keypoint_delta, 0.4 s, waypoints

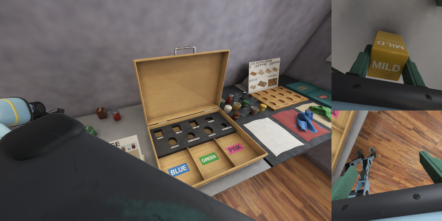R 563 209 86, 0 100 0, 90 0 -43, 110. L -646 568 391, -1 100 0, 74 1 -68, 49. Base. Head 26 43. Camera 1446, 0 68 73, 100 0 0

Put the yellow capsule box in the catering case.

R500500499 L517416502499500503506501494 B500500500 E500500
